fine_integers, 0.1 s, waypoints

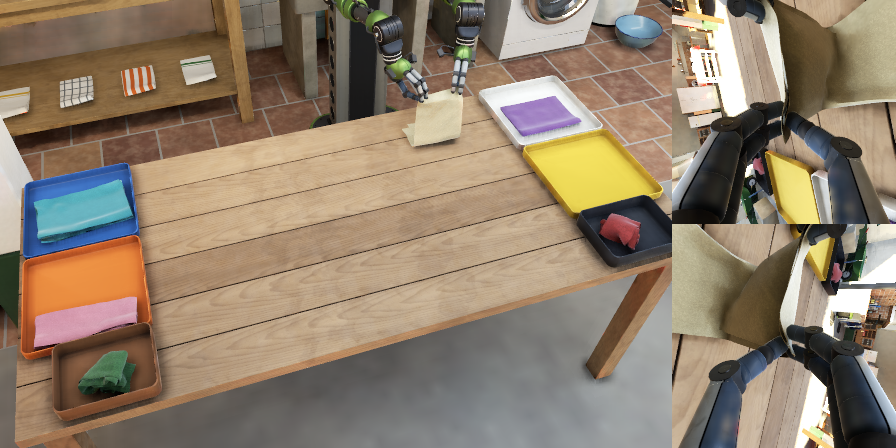R 668 -59 176, 70 43 -57, 49 30 82, 0, tips 0 -4 143, 12 10 147, -12 10 147. L 666 68 180, 71 -41 -57, -50 29 -82, 0, tips 0 9 146, 12 -6 147, -12 -4 147. Base. Camera 2161 -784 1393, -64 19 -74, 29 96 0
66778,-5941,17624,11904,21365,11173,0,0,-418,14349,1151,1043,14655,-1152,954,14689,66637,6821,18048,-12210,21074,-10983,0,0,920,14572,1151,-614,14677,-1152,-445,14706,0,0,0

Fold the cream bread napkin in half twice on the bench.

68053,-5958,22589,11927,21469,11047,35,0,-60,14210,1151,424,14414,-1151,405,14473,67913,6845,22925,-12252,21165,-10900,0,0,541,14438,1151,-238,14523,-1151,-64,14527,-1,18,-3
